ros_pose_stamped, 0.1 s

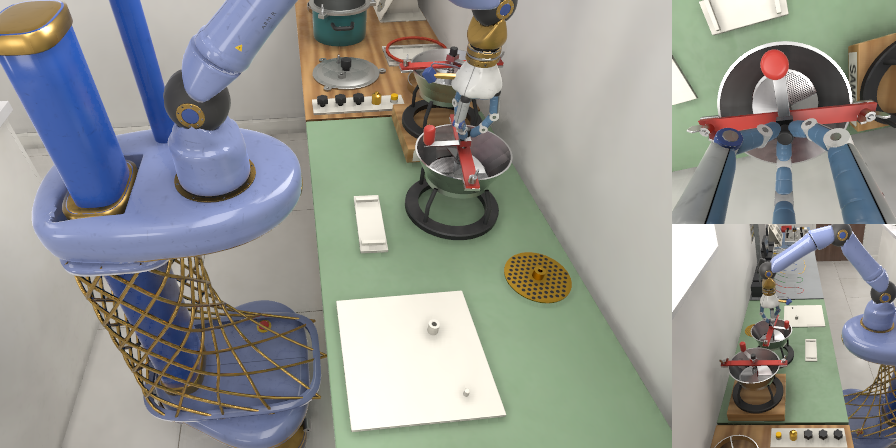R 574 36 215, 1 0 -100, 70 71 0, 12, tips 0 -13 145, 13 7 146, -12 7 145. Base. Camera 234 -757 755, 6 71 -70, 100 -9 -1
pose: {position: {x: 0.5736, y: 0.0359, z: 0.2146}, orientation: {x: 0.380, y: 0.925, z: 0.002, w: 0.002}}
gripper: {position: 0.0115}
thumb: {thumb_x: 0.0000, thumb_y: -0.0130, thumb_z: 0.1453}
index: {index_x: 0.0129, index_y: 0.0072, index_z: 0.1459}
middle: {middle_x: -0.0117, middle_y: 0.0068, middle_z: 0.1453}
base: {forward: 0.0000, left: 0.0000, turn_left: 0.000}

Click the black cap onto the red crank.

pose: {position: {x: 0.5737, y: 0.0360, z: 0.2103}, orientation: {x: 0.380, y: 0.925, z: 0.002, w: 0.002}}
gripper: {position: 0.0101}
thumb: {thumb_x: 0.0000, thumb_y: 0.0068, thumb_z: 0.1335}
index: {index_x: -0.0152, index_y: -0.0088, index_z: 0.1252}
middle: {middle_x: 0.0141, middle_y: -0.0057, middle_z: 0.1273}
base: {forward: -0.0001, left: 0.0000, turn_left: 0.000}
